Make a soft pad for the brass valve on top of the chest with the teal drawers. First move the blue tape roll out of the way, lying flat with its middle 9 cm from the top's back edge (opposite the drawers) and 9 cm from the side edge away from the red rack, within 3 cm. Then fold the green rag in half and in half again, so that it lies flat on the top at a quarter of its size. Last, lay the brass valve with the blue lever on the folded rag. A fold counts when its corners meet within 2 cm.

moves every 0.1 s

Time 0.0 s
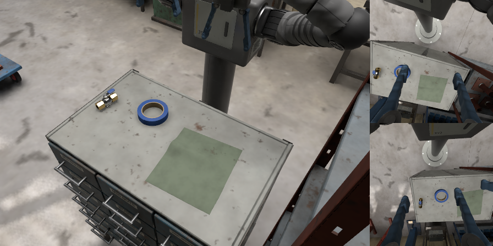C548 R477617476500600500589500455124e418584526 L531629447500600500589500455124e599594410

R500500500500500500460
R500503498500503500460
R500508496500506500460
R500516492500512500500
R501523488500517500500
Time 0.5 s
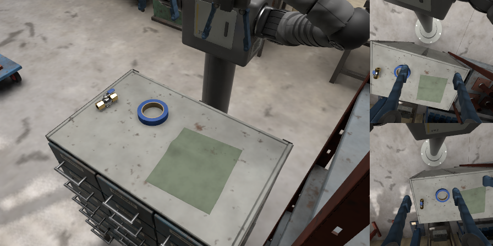C548 R477621474500600500585500447103e417586524 L531629447500600500589500455124e599594410

R501527486500521500460
R500530484500523500465
R500530484500524500500
R500531485500524500500
R500531485500524500500
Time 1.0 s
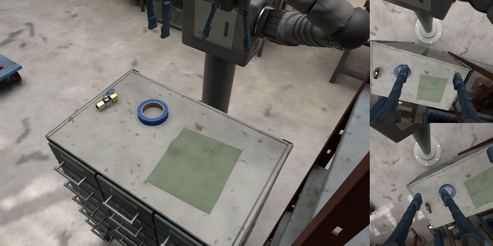C548 R477633467500600501562500421054e415594517 L531629447500600500589500455124e599594410

R500531485499524500500
R500531484499524500500
R501530484499524500500
R500530484500524500500e497525484
R500530484500524500500
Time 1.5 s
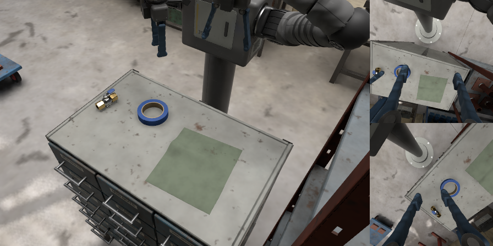C548 R477646461500600500530500405054e414603511 L531629447500600500589500455124e599594410

R500531484500524500500
R500531484499524500500
R500531484499524500500
R499530484500524500500
R500530484500524500500
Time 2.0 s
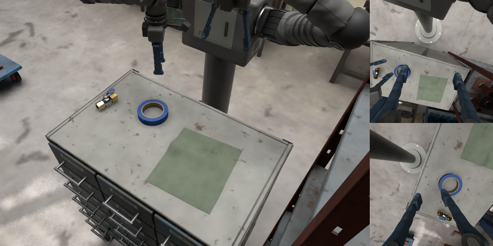C548 R477660454500600500494500400054e413613505 L531629447500600500589500455124e599594410

R500530484500524500500
R501530484499524500500
R500530484499524500500
R500529485499522500500e502527490
R500527487500520500500
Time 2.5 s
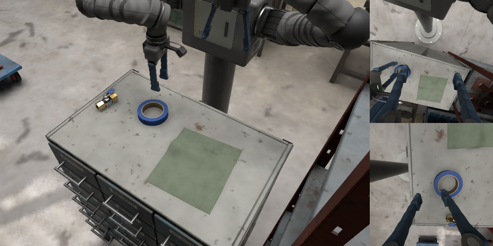C548 R477673447500600500460500408054e414623500 L531629447500600500589500455124e599594410

R500521489500516500500
R500515492500512500500
R500508496
R500504499499503500500
hold
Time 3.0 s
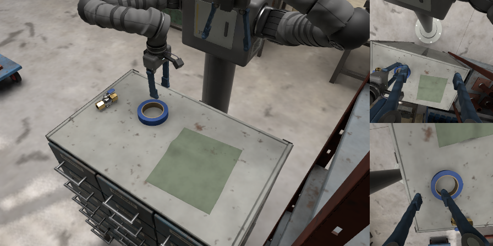C548 R477678445500600500448500414054e415629498 L531629447500600500589500455124e599594410

hold
R500500500500500500500
hold
R500508498
R500522495
R500534494
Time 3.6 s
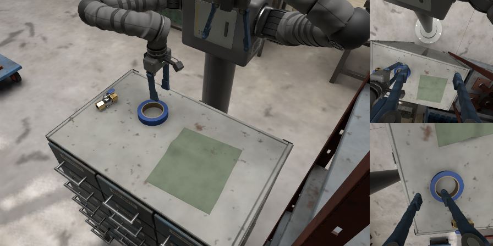C548 R477682444500600500448500415054e415631498 L531629447500600500589500455124e599594410

R500538495
R500533498
R500526500
R500517500
hold
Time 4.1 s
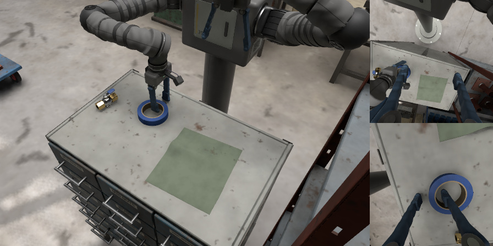C548 R477693443500600500448500415054e415638497 L531629447500600500589500455124e599594410

hold
R500500500
hold
R500500500500500500460
R500500500500500500460
R500500500500500500460
hold
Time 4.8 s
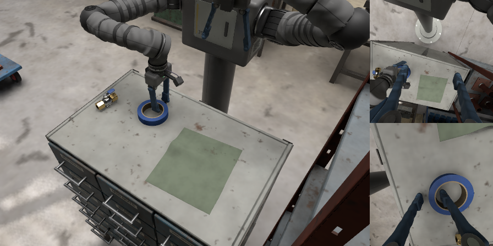C548 R477694443500600500448500415047e414639497 L531629447500600500589500455124e599594410

R500500500500500500464
hold
hold
hold
hold
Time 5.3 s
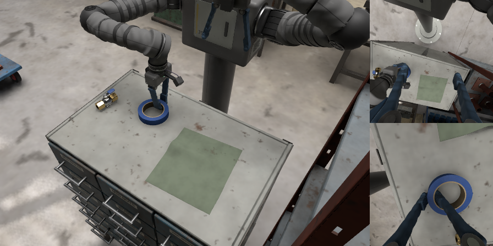C548 R477694443500600500448500415018e414639497 L531629447500600500589500455124e599594410

R500493500
R500482500e501491499
R500470500e502484498
R500464500
R500470500
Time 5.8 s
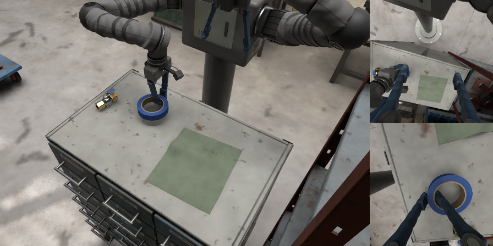C548 R477686443500600500448500415018e415635497 L531629447500600500589500455124e599594410

R500481500
hold
hold
hold
R498500504500504500500
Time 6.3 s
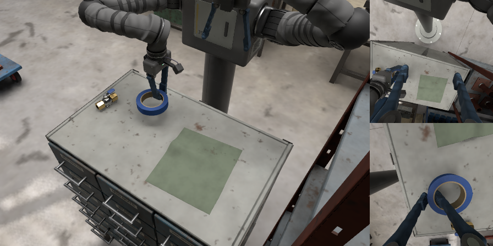C548 R477681443500600500448500415018e415631497 L531629447500600500589500455124e599594410

R496501508500509500500
R492501513500516500500
R490501516500520500500
R488501518500523500500
R488501519500524500500
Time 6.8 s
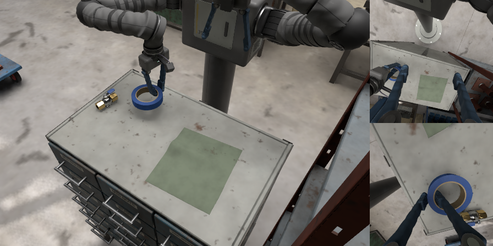C548 R473682449501600499428500431018e412634501 L531629447500600500589500455124e600594410

R488501520500524500500
R488502520501524500500
R488501520501524501500e490511515
R488502520501525501500
R488502519500525501500
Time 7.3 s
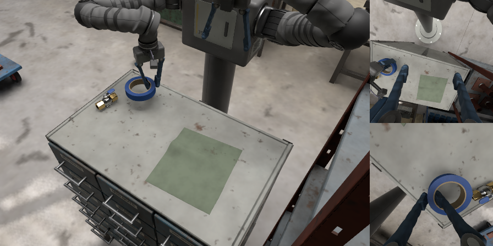C548 R468683457500600500408500461018e407638509 L531629447500600500589500455124e600594410

R488502519500524500500
R489503518500524500500
R489504517500524500500
R490507516501523500500
R491511515501521500500
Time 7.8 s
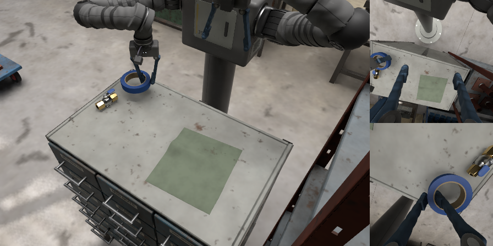C548 R463685465500600500400500496018e403643516 L531629447500600500589500455124e600594410

R493519512501514500500
R495525509500508501500
R497525506
R498519503
R499511501
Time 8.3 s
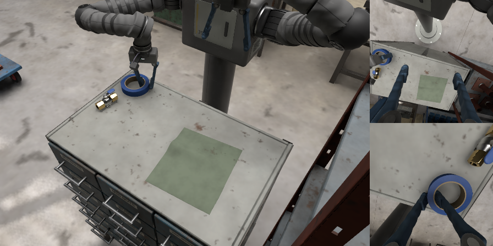C548 R462693468500600500400500506018e401649521 L531629447500600500589500455124e600594410

R500505499500500500526
hold
R500501499
hold
R500501500
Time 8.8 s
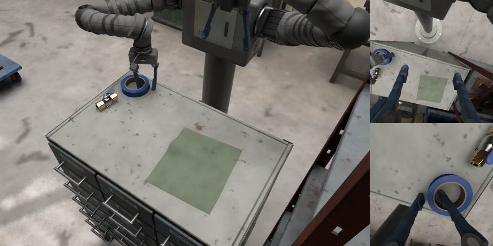C548 R462694468500600500400500506039e401650521 L531629447500600500589500455124e599594410

hold
hold
hold
R499487500 L500500500500496500460
R499474498500500500521e501486495 L500500500500492500460
R502463493500503500500 L500500500500486500460
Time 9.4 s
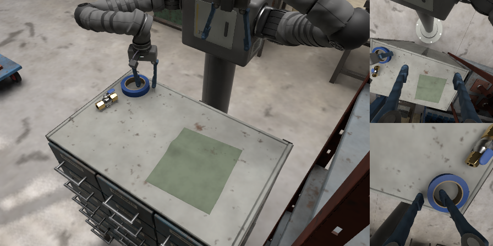C548 R461691468500600500400500506044e401648521 L531629447500600500591500458124e599594410

R505464487500508500500 L500500500500481500500
R508474480500514500500 L500500500500474500500
R510486475500519500500e511486477 L500500500500469500460
R511496471500522500500e513492475 L500500500500465500500
R512500469500523500500e514493475 L500500500500463500500
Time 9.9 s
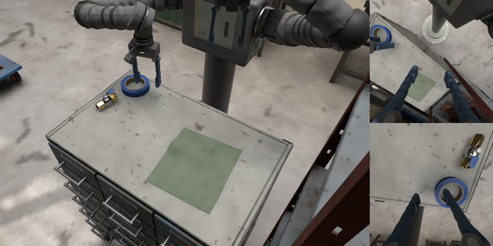C548 R465681458500600500405500530065e405641512 L531629447500600500600500501066e599595410

R512501468500523500500e515495475 L500500500500462500500
R512501468500523500500e516496475 L500500500500462500500
R512501468499523500500 L500500500500461500500
R512501468499523500500e517499477 L500500500500461500500
R512501468499523500500e517496478 L500500500500461500500
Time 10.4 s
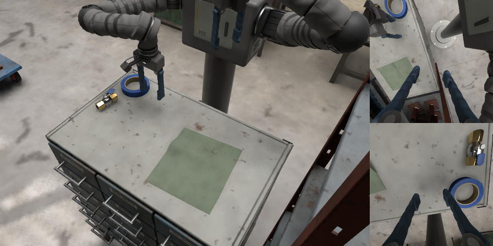C548 R470681444500600500420500560065e412640501 L531629447500600500583500555066e598596409

R512501468499523500500 L500501500500461500500
R512501468499523500500 L500501500500461500500
R512501468499523500500 L500500500500461500500
R512501468500523500500e521498479 L500500500500462500500
R512501469500523500500e521495480 L501500500500462500500
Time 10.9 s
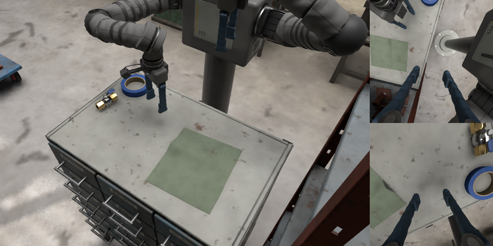C548 R475682432500600500443500582065e420639491 L531629447500600500545500589066e596597408

R511501469499523500500e521495481 L500500500500461500500
R511500469499523500500 L500500500500461500500
R511500468499523500500 L500500500500461500500e500501500
R512501468499523500500e525494481 L500500500500461500500e502499500
R512501468499523500500 L500500500500461500500
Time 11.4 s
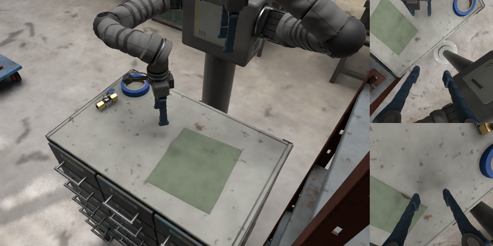C548 R480682417500600501477499597065e430637483 L531629447500600500483500598066e596598408

R512500468499523501500 L500500500500461500500
R512501468499523500500 L500500500500461500500
R513501467499523500500 L500500500500462500500e502499501
R512501467499523500500e532494483 L500500500500462500500e503498502
R512501467499523501500 L500500500500462500500
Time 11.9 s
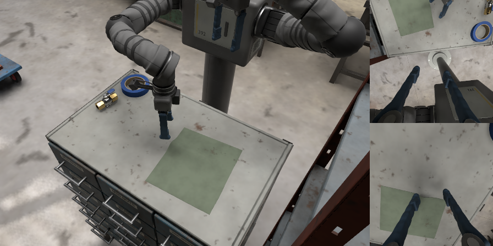C548 R485683403500600501512499599065e443635474 L531629447500600500432500573066e596598408

R512501467499523501500 L500500500500462500500
R512502468499523500500 L500500500500464500500
R510504471499523500500 L500500500500469500500
R509506475499522500500e535495489 L500500500500474500500e501500500
R507510480499515500500 L500500500500480500500e503497502
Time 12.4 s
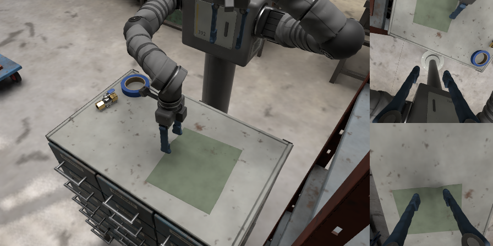C548 R490684391500600501544499590065e459633468 L531629447500600500406500533066e595599407

R505513485499509500500 L500500500500485500500e504496503
R503512491 Le503497502
L500500500500496500500
hold
hold
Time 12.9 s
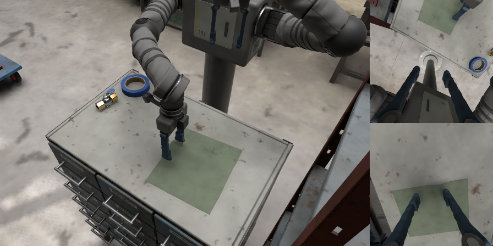C548 R491687387500600500548500587065e465634466 L531629447500600500403500523066e596598408

hold
R500508499
R500515498500499500500
R500520497
R500519497
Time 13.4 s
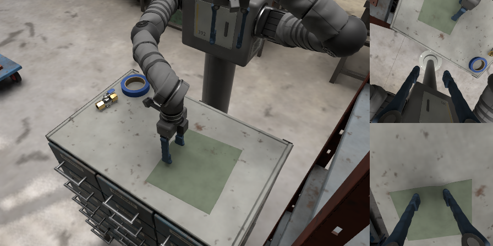C548 R491692387500600500548500588065e465636466 L531629447500600500403500523066e596598408

R500512498
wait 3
R500501500
R500502500
hold
hold
R497503506500501500500
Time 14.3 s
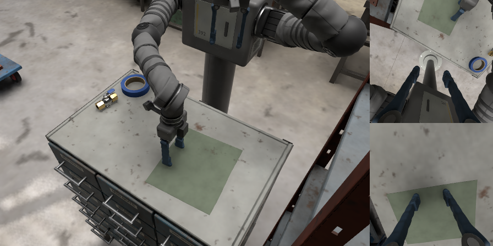C548 R491694386500600500548500588065e466638466 L531629447500600500403500523066e596598408

R491503516500503500500
R484502528500506500500
R479503537500509500500 L499500500
R477503542501510500500
R476503544501510500500
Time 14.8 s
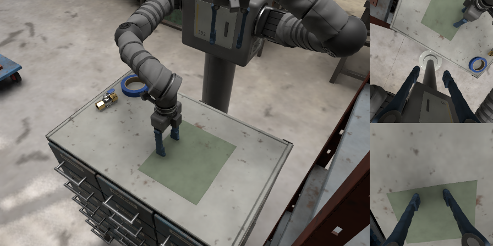C548 R485694397500600499555501583065e448641472 L531629447500600500403500523066e596598408

R475503544501510500500
R475503544501511500500
R478503541501510500500
R482503535501508500500
R487503525501505500500
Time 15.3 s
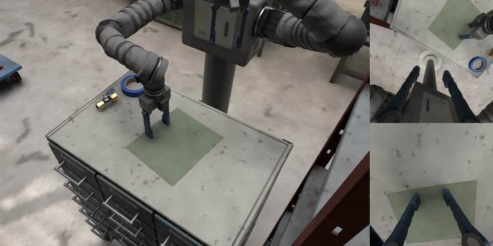C548 R476694413500600499566501575065e429645483 L531629447500600500403500523066e596598408

R492503514501503500500
hold
hold
hold
L496507492500496500500
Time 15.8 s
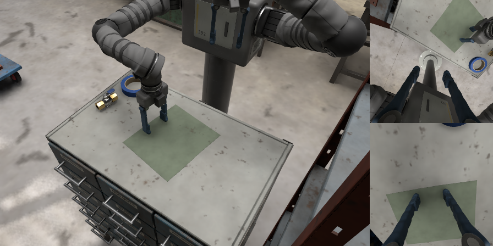C548 R474694418500600500569500573065e427645486 L531629447500600500403500523066e596598408

L491516482500491500500
L485527469500484500500
L481533462500480500500
L479538457500477500500
L478540454500476500500
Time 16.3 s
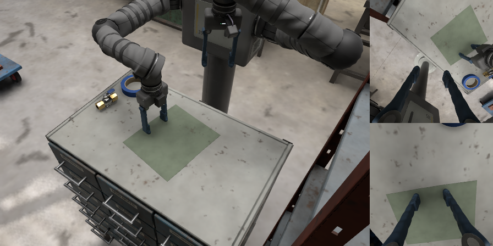C548 R474694418500600500569500573065e427645485 L525639435500600501400500501066e596605405

L478541454499475500500
L478541454499475500500
L477541455499476501500
L477541455499476501500
L476541455499476501500
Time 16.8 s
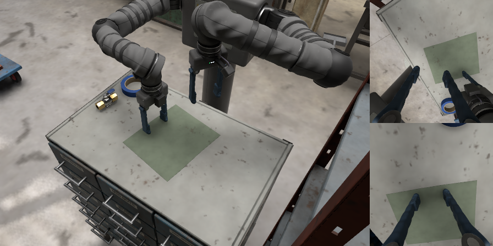C548 R474694418500600500569500573065e427645485 L514658413500600501407500462066e593616401

L476541455499475500500
L477540455499475500500
L478540456499476500500
L481542461499479501500
L484543468499482501500
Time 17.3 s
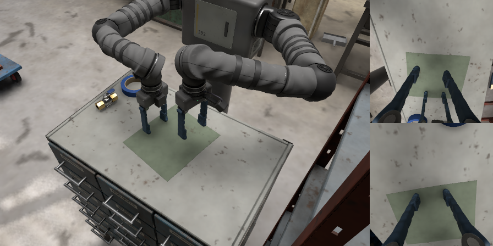C548 R474694418500600500569500573065e427645485 L505676395500600501426501433066e587627398

L489540479499488501500
L492533488
L496521495
hold
hold
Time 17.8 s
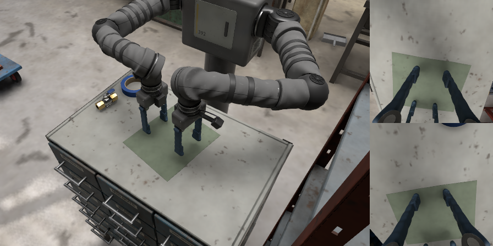C548 R474694418500600500569500573065e427645485 L502687391500600501431500427066e585635398

hold
R500501500 L500508500
R500499500 L501515500
L501521500
L501518500
